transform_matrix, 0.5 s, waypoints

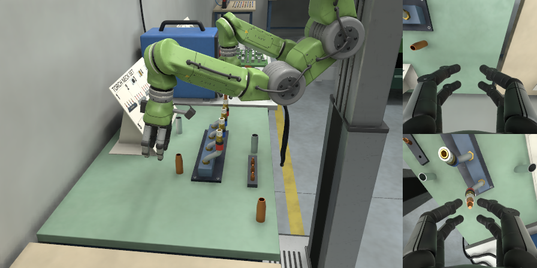R 306 -174 186, 0 0 -100, 90 -44 -1, 26, tips 18 -21 147, 18 21 146, -18 21 147, -18 -21 147. L 469 305 200, 17 0 -99, 0 100 0, 34, tips 18 25 147, 18 -25 146, -18 -25 146, -18 25 146. Base. Camera 230 1089 652, 13 -88 -45, -99 -13 -3
right matrix: 0.442 0.897 -0.004 0.306 0.897 -0.442 0.004 -0.174 0.001 -0.005 -1.000 0.186; gripper: 0.026; thumb: 0.018 -0.021 0.147; index: 0.018 0.021 0.146; middle: -0.018 0.021 0.147; ring: -0.018 -0.021 0.147
left matrix: -0.986 0.003 0.167 0.469 0.003 1.000 -0.004 0.305 -0.167 -0.003 -0.986 0.200; gripper: 0.034; thumb: 0.018 0.025 0.147; index: 0.018 -0.025 0.146; middle: -0.018 -0.025 0.146; ring: -0.018 0.025 0.146
base: 0.000 0.000 0.000

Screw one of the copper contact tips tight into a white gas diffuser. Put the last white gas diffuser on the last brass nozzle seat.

right matrix: -0.225 0.974 -0.003 0.318 0.974 0.225 0.000 -0.176 0.001 -0.003 -1.000 0.186; thumb: 0.018 -0.022 0.147; ring: -0.018 -0.020 0.147
left matrix: -0.986 0.003 0.167 0.469 0.003 1.000 -0.003 0.305 -0.167 -0.003 -0.986 0.200; middle: -0.018 -0.024 0.146; ring: -0.018 0.024 0.146
